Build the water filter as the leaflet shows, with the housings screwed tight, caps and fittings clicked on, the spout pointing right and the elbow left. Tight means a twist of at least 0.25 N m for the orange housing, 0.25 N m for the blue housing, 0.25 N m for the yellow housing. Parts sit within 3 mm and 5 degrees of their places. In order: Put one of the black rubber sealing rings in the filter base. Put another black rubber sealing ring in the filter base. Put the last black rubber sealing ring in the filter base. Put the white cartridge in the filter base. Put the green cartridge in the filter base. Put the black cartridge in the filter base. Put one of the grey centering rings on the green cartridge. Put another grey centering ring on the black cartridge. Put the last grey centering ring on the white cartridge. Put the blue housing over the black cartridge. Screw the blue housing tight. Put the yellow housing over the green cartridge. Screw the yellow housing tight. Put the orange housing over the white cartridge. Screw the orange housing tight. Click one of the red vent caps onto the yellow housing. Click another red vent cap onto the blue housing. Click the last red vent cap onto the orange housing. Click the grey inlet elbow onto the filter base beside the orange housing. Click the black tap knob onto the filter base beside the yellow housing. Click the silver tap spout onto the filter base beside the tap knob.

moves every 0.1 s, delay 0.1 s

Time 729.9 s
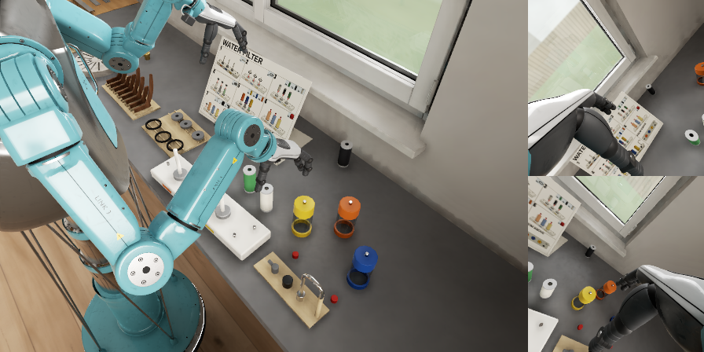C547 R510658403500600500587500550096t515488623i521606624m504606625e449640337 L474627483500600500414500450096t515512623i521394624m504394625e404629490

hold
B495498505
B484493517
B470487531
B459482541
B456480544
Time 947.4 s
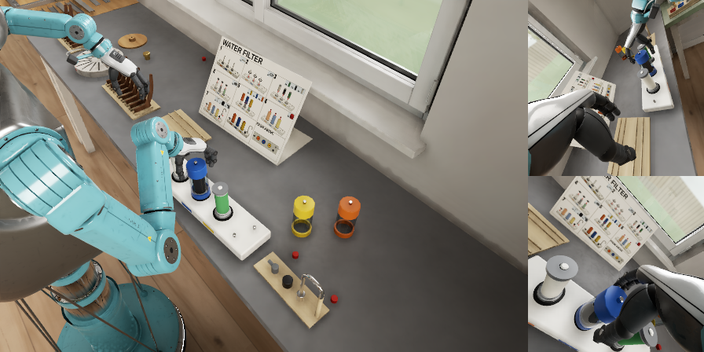C547 R451696446501600498574501567078t515500624i524593626m506593625e442678364 L395675508500600501401500517062t515492625i524415626m506415626e301617508

R500500500501470501500
R500500500500470501500
R500500500500470501500
R500500500500470501500
R500500500500470501500
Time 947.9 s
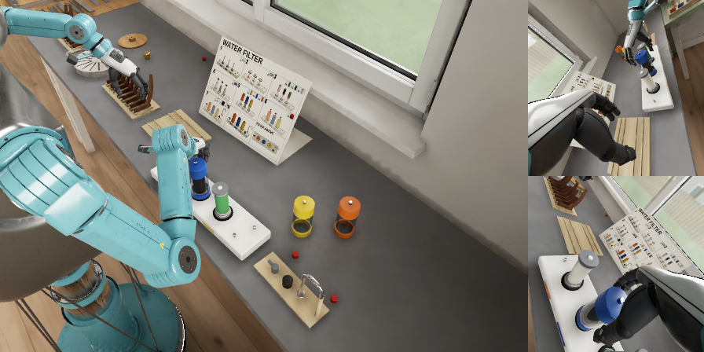C547 R451696446500600499527501596078t515500624i524593626m506593625e454673355 L395675508500600501401500517062t515492625i524415626m506415626e301617508

R500500500500470501500
R500500500500470501500
R500500500500470501500
R500500500500469501500
R500500500500469501500
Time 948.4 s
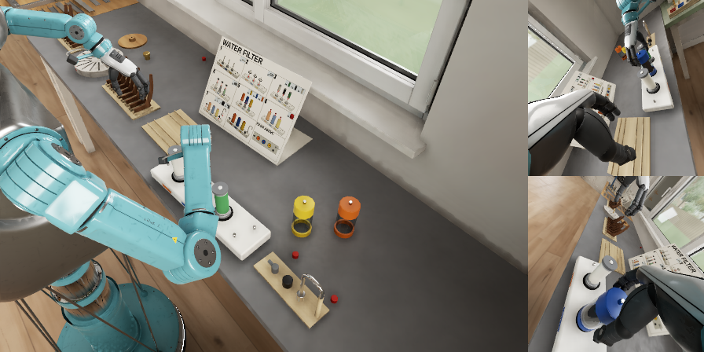C547 R451696445500600499472501596078t515500624i524593626m506593625e465665355 L395675508500600501401500517062t515492625i524415626m506415626e301617508

R500500500500470501500
R500500501500470501500
R500500501500470500500
R500499501501470500500
R500500500500470500500
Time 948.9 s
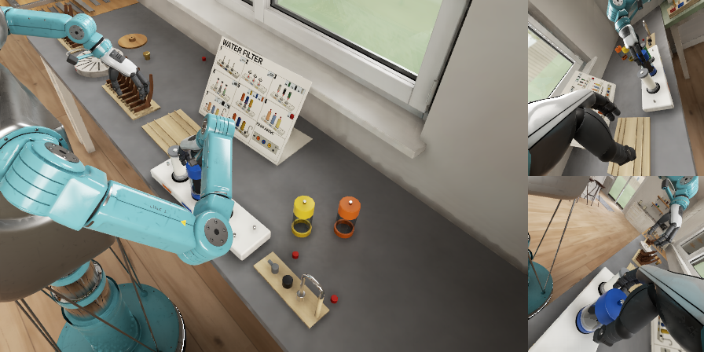C547 R451696446500600499425501567078t515500624i524593626m506593625e471659363 L395675508500600501401500517062t515492625i524415626m506415626e301617508

R500500500500469500500
R500500500500469500500
R500500500500474500500
R500500500500481500500
R500500500500489500500
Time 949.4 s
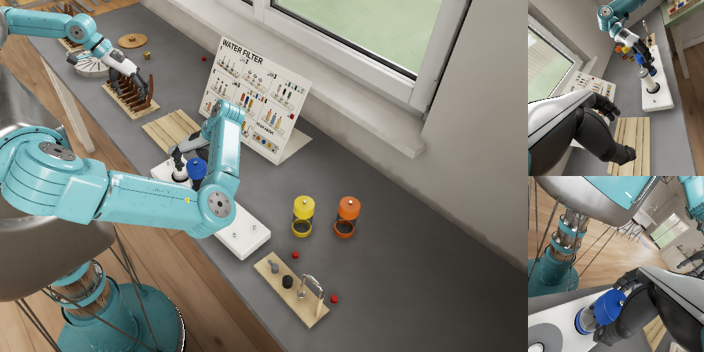C547 R451696446500600500403500523078t515500624i524593626m506593625e471654375 L395675508500600501401500517062t515492625i524415626m506415626e301617508

R500500500
R500500500499499500500
hold
R500500500500500500500
Rt500503500i500498500m500497500
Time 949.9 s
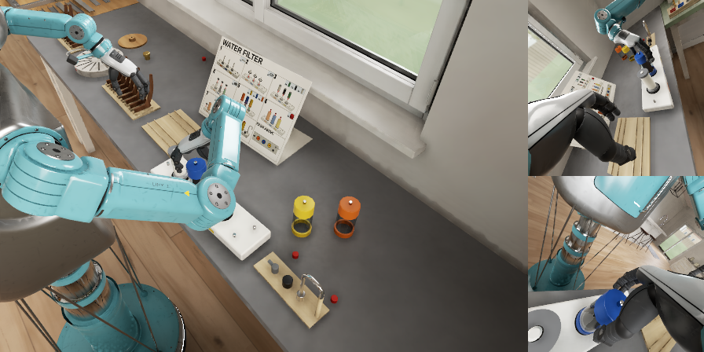C547 R451696446500600499400500509078t515500624i524593626m506593625e471653378 L395675508500600501401500517062t515492625i524415626m506415626e301617508

Rt500509500i500492500m500491500
Rt500512500i500489500m500488500
Rt500512500i500489500m500488500
Rt500511500i500489500m500488500
Rt500498500i500488500m500488500
Ri500488500m500501500
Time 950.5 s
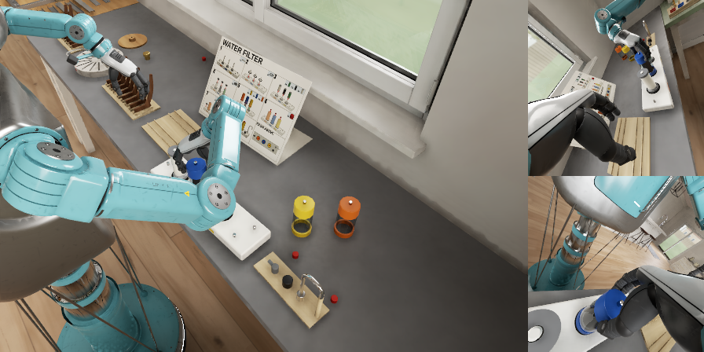C547 R451696446500600499400500509052t515512624i524579626m506579625e471653378 L395675508500600501401500517062t515492625i524415626m506415626e301617508

R500500500t500506500i500499500m500498499
Rt501519498i499498499m500495498
Rt502529495i499493498m500488497
Rt502528495i499489498
Rt502528494i499486497m500484496
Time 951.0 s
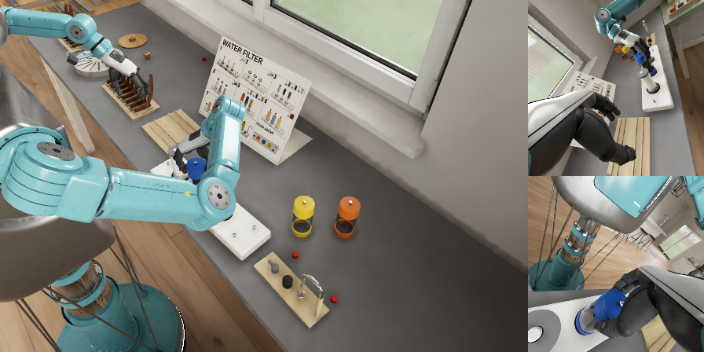C547 R451696446500600499400500509050t515512624i524577626m506578625e471653378 L395675508500600501401500517062t515492625i524415626m506415626e301617508

R499500500500504500500
R500501500500510500500
R500502500500514500500m499485496
R500502500500516500500
R500503500500517500500
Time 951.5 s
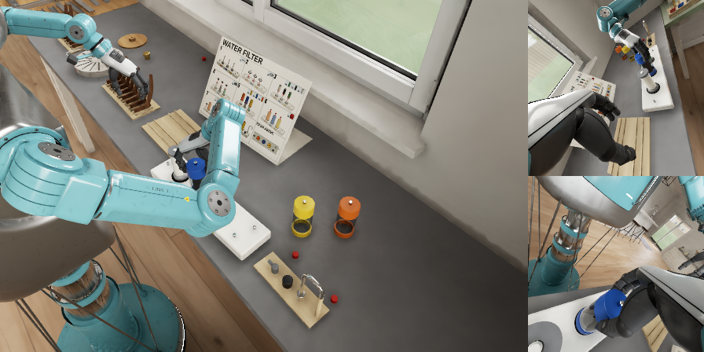C547 R451696446500600499403500523048t515513624i525576625m507577625e471654375 L395675508500600501401500517062t515492625i524415626m506415626e301617508

R500502501500517500500
R500502500500517500500
R501502500500516500500
R501502500500516500500
R501502500500517500500
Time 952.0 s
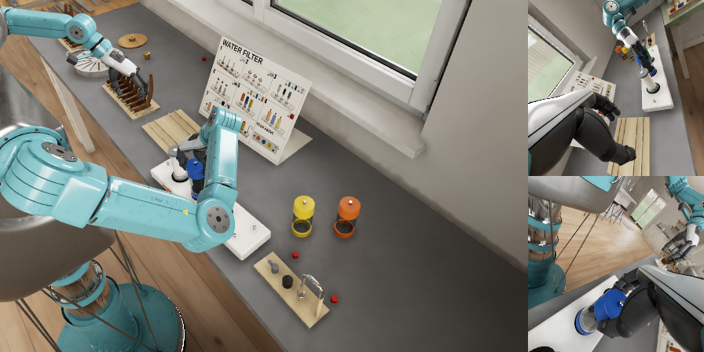C547 R451696446500600500413500549048t515513624i525576625m506577625e471657368 L395675508500600501401500517062t515492625i524415626m506415626e301617508

R501502500500517500500
R501502500500517500500
R501502500500516500500
R501502500500516500500
R501502500500517500500
